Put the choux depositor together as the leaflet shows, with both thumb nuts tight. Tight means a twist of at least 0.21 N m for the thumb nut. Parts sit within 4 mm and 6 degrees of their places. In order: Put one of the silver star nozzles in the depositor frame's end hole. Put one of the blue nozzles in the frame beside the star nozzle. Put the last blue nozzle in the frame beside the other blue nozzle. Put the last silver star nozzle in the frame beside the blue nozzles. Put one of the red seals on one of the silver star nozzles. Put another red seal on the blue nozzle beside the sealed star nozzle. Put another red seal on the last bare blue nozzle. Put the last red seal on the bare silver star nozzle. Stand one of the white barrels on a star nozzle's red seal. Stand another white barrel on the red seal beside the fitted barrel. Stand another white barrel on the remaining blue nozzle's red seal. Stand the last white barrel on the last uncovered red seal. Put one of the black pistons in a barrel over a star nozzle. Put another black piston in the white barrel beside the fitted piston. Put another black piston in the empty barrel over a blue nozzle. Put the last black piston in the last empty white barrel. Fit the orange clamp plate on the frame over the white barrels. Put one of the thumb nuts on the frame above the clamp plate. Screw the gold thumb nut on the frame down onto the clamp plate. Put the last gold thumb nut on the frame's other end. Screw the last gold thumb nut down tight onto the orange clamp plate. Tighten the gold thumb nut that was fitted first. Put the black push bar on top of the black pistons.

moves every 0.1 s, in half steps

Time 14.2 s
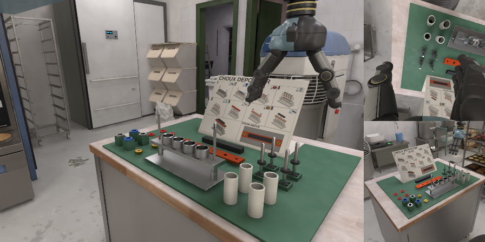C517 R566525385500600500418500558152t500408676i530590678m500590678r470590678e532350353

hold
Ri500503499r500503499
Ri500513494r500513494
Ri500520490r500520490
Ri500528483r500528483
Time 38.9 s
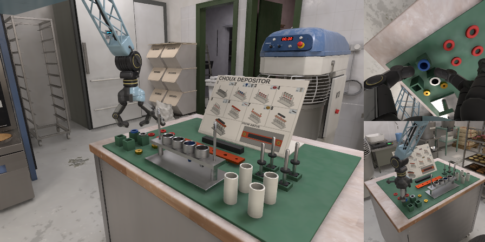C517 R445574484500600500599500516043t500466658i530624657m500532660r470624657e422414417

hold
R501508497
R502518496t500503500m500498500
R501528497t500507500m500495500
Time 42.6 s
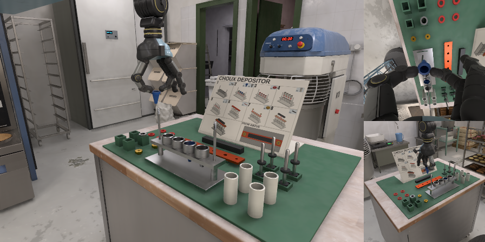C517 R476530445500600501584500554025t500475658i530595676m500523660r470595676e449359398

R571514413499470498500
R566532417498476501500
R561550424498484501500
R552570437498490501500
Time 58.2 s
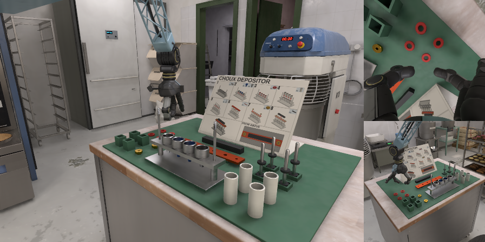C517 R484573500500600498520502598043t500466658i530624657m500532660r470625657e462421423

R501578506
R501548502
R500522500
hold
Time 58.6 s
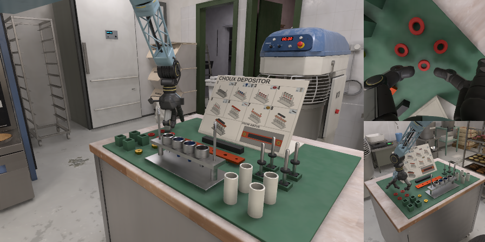C517 R485584501500600500519500598043t500466658i530624657m500532660r470625657e463432424

R500498500500500500500
hold
hold
R502510499
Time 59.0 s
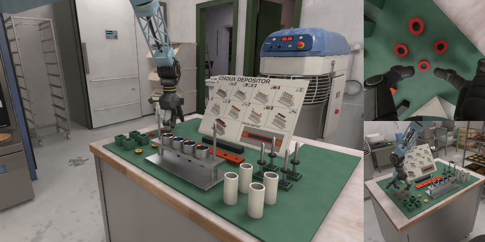C517 R484585501500600500519500598043t500466658i530624657m500532660r470625657e463432424

R502518499t500503500m500498500
R500526500t500506500m500495500
R499526503t500509500m500492500
R499520498t500511500m500490500
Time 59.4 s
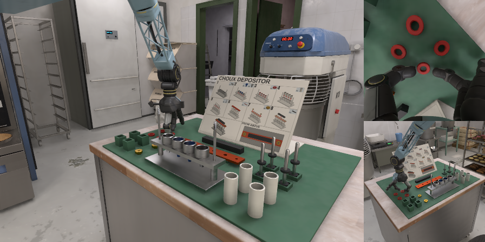C517 R484589501500600499519501598034t500471658i530624657m500527660r470625657e463437424

Rt500510500m500490500
Rt500501500m500499500
Rt500498498i500498501m500495497r500498502
R501502502i500494505r500494505
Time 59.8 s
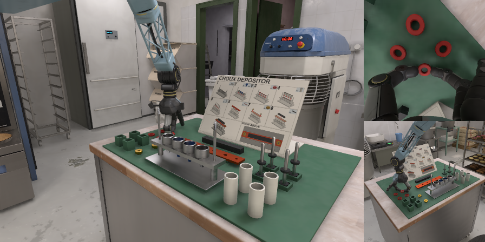C517 R484590501500600500519500598026t500474658i530624658m500524661r470625657e463437424

Rt500501498i500494505m500493497r500494505
Rt500503499m500495499r500495504
Ri500494505r500494505
Rt500504499i500493505m500495499r500493505
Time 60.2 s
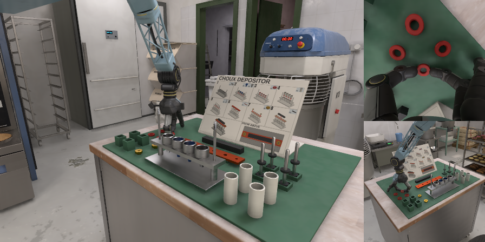C517 R485590501500600500519500598026t500473657i530618663m500522660r470618663e463437424

Rt500505498i500492506m500494498r500494505
Rt500506498i500492505m500493497r500494504
R501502497500500500500i500492505m500492497r500494504
Rt500507497i500492505m500491496r500496503
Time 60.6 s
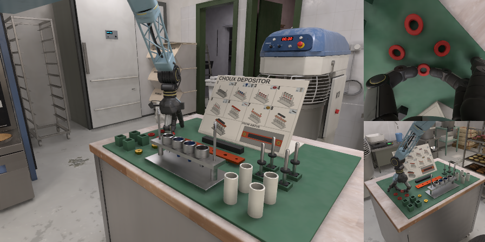C517 R485590501500600501519499598025t500473658i530613666m500522660r470614666e463437424

Ri500492505m500489496r500493505
hold
R500500496t500508497i500492505m500488495r500495504
R500496496
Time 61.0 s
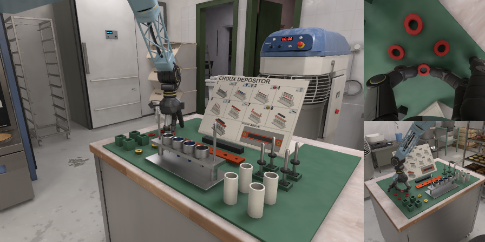C517 R485590501500600502519498598025t500473658i530610668m500522661r470612668e463436424

R500480493i500492505m500487494r500495503
R501454487t500508496i500492505r500497502
R508432471i500492505r500498501
R515422448498502501500i500492504r500497502
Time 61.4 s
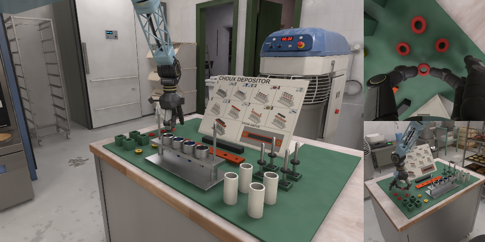C517 R485582499500600501519499598025t500474658i530601673m500522661r470607671e463426424

R522430425498506501500
R527440410498510501500
R530454401498514501500e512406478
R531462398498518501500e515420479
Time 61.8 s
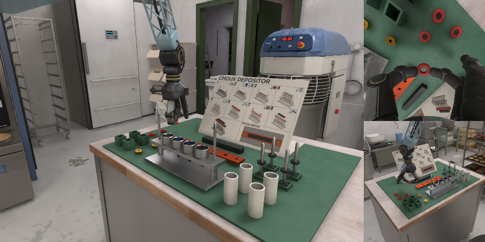C517 R489570484500600501524499597025t500474658i530596676m500522661r470604672e466405420

R530472397497522499500e520432478
R531476396497524499500e528438478
R533482394498526501500e533446477
R531484396498526501500e537450477
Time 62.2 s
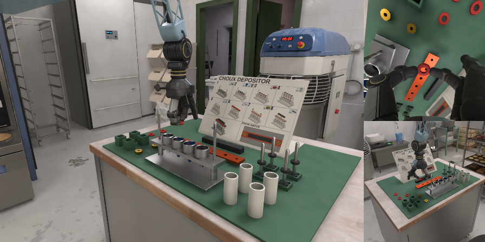C517 R496564461500600501541499591025t500474658i530596676m500522661r470604673e472391415

R530488394498528501500
R530490394498528501500
R532492393498528501500
R532494393497526499500
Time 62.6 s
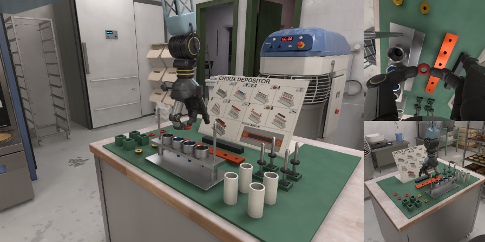C517 R502562442500600501556499583025t500474658i530596676m500522661r470604673e483383410

R530496394497522499500
R530498394498520501500
R531498396498516501500
R531500396498512501500
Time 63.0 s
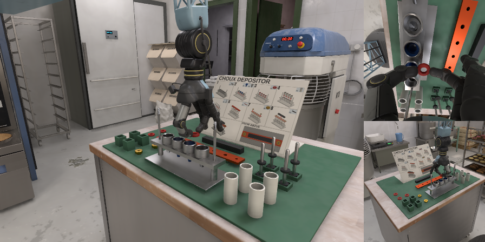C517 R509562418500600501569499572025t500474658i530596676m500522661r470604673e499378403

R525502411498508501500
R516506436
R512506462
R504504483
